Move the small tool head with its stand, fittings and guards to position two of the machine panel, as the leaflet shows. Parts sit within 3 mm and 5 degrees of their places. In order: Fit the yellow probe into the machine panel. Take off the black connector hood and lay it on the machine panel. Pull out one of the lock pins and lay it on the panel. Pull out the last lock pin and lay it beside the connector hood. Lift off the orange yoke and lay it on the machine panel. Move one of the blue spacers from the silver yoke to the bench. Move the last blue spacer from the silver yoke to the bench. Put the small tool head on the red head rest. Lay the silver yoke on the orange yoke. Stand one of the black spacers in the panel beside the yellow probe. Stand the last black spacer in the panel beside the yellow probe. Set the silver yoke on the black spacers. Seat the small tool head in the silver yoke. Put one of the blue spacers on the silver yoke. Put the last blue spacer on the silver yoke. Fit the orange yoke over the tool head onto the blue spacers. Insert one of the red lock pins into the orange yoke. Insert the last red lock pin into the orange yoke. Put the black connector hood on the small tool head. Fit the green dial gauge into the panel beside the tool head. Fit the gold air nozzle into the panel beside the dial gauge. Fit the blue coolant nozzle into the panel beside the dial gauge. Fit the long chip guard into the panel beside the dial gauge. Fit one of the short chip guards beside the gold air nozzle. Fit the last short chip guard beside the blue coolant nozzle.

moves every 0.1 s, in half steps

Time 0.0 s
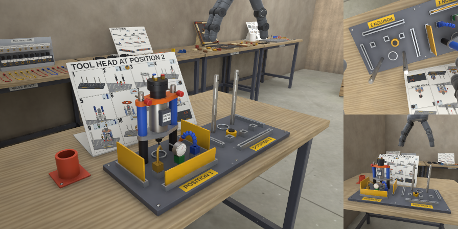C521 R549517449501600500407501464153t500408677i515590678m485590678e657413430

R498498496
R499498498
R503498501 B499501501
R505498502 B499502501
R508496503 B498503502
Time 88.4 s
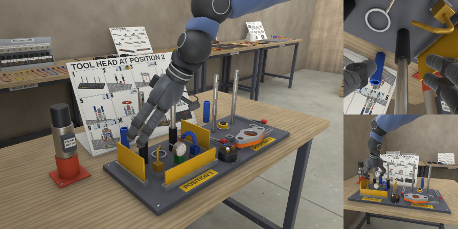C521 R483578414453587516469500405070t500453676i515545678m485546678e620466435

R499498498
Rt500508500i500492500m500492500
Rt500512500i500488500m500488500
R499500498t500512500i500488500m500488500
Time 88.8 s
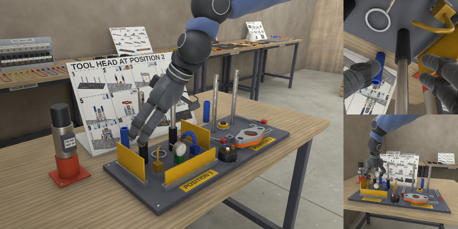C521 R483578414453587516469500405054t500462677i515537678m485538678e620466435

Rt500512500i500488500m500488500
R499508498t500505499i500496499m500496499
R498522496t500502500i500497500m500497500
R500534496t500504499i500497499m500497499
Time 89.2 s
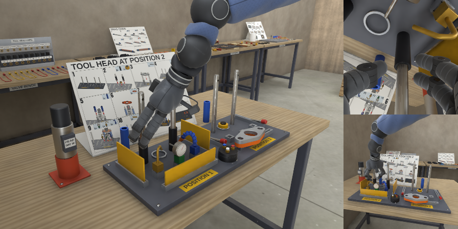C521 R483582414453587516469500405039t500469676i515530678m485530678e620468435

R499536498t500511497i500492498m500491498
R501528497t500501500i500499500m500499500
Rt500505499i500495499m500495499
Rt500496502i500502501m500502501
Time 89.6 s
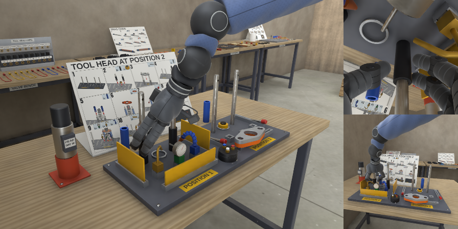C521 R483587414453587516469500405028t500475675i515525677m485525677e619473435

hold
hold
R499500498t500507501i500493501m500493501
Rt500511500i500489500m500489500e498498501
Rt500507500i500489500
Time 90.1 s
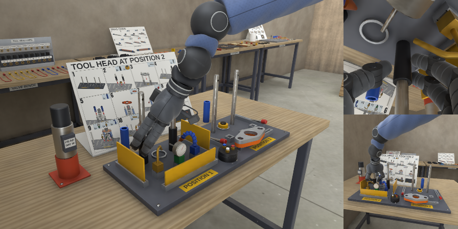C521 R483587414453587516469500405021t500478677i515522678m485521678e619472435

Rt500503499i500498499m500497499
Rt500507497i500497498m500496498
Rt500511495i500494497m500493497
Ri500493497m500492497
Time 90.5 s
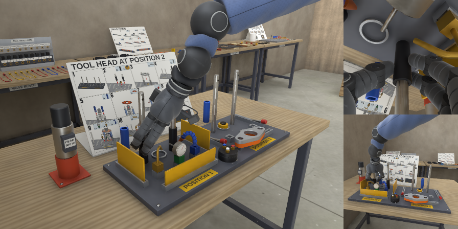C521 R483587414453587516469500405017t500480676i515520678m485519678e619472435

Rt500511496i500492497m500491497
R499492498
R499472498i500492498
R498446496
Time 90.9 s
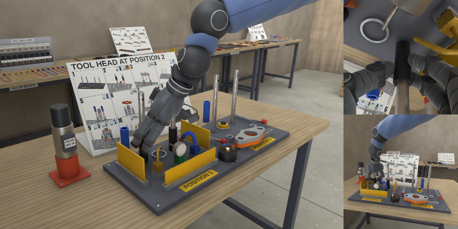C521 R483585414453587516469500405016t500481676i515519677m485519678e619471435

R500418496
R501400497e514438496
R499392498e513432494
R498390496e512432492
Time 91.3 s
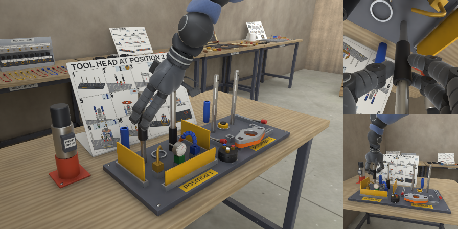C521 R483566414453587516469500405016t500481676i515519678m485519678e622459434

R499392498e511438491
R499392498e513438490
R498390496e512440488
R500392496e514440487
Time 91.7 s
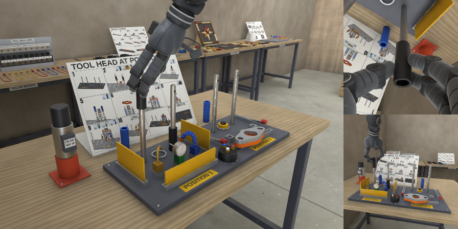C521 R483544414453587516469500405016t500481676i515519678m485519678e624445432

R501402497
R499414498
R506442504
R517468514
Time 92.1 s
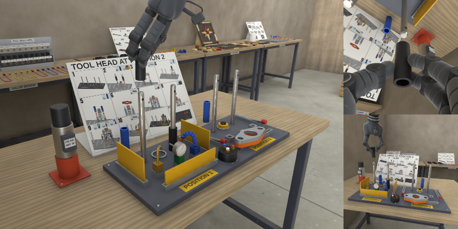C521 R484527414453587516468500405016t500481676i515519678m485519678e627435429

R542488534e555504500
R566496554e583512500
R587498571e604520497
R598500581e616528494
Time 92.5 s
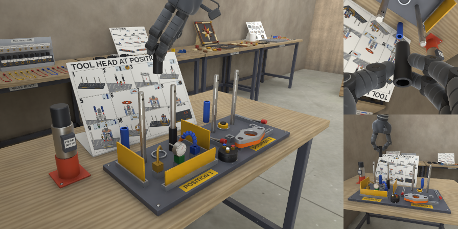C521 R496525425453587516468500405016t500481676i515519678m485519678e642437429

R604504589e618532489
R602506590e607532485
R600508591499500498500e604532482
R597508590e594530480
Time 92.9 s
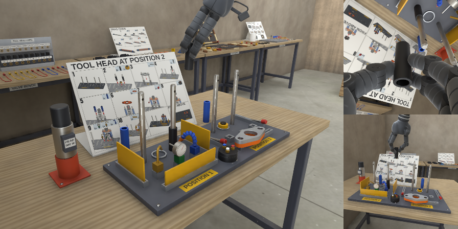C521 R518527444453587515469500405016t500481676i515519678m485519678e666443426

R596510586e587530478
R587508577501502497500e568524480
R566506558e548518485
R545504541e534514489
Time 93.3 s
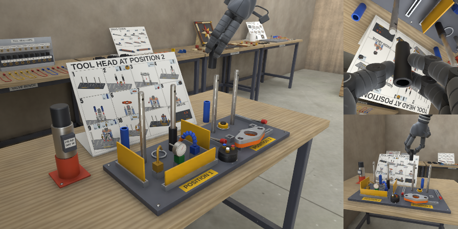C521 R536530461454588515468500405016t500481676i515519678m485519678e680447422

R522502519
R506498504
hold
hold
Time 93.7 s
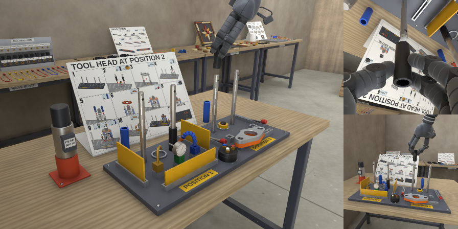C521 R539530464454588515468500405016t500481676i515519678m485519678e682448421

R499512498498498495500
R499528498494498492500
R497532497
R497526497
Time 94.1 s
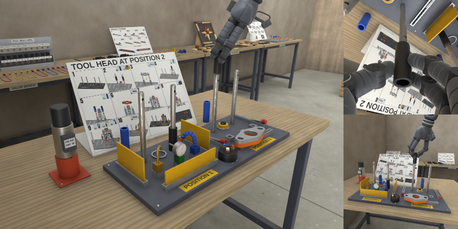C521 R539535464458590512469499405016t500481676i515519678m485519678e679448422

R500528496
R500540496
R499564498e496526506
R499586498
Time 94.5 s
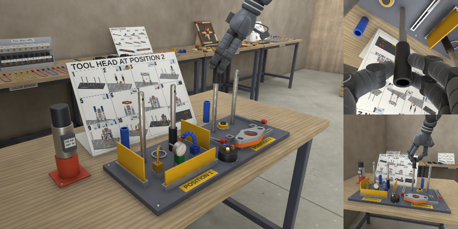C521 R539545464458590512469499405016t500481676i515519678m485519678e679452423

R499594498
R501598497
R500598496e491548509
R500598496e493544508
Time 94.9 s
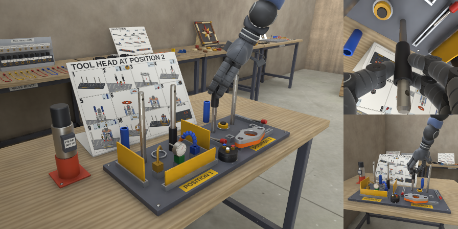C521 R539566464458590512469498405016t500481676i515519678m485519678e677461425

R500596496e493548508
R499588498e488546508
R499568498
R500546496
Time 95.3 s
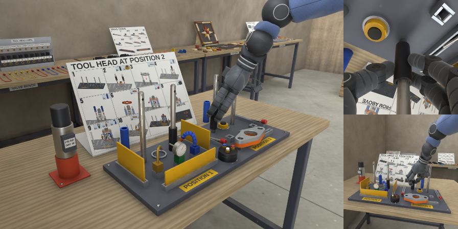C521 R539585463458590512469498405016t500481676i515519678m485519678e674470427

R501518497
R501506497500500500500
hold
hold
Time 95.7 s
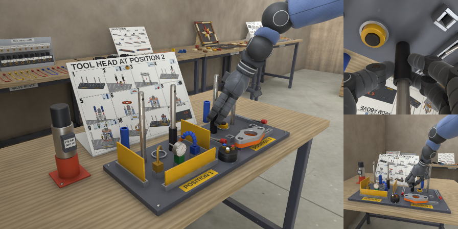C521 R539587463458590512469498405016t500481676i515519678m485519678e674471427

R499498498t500505499i500495499m500496499
R499496498t500499500i500499500m500499500
Rt500498500i500501500m500501500
R499492498t500497500i500503500m500503500
R499474498t500497500i500504500m500504500
R498456496t500493500i500507500m500507500
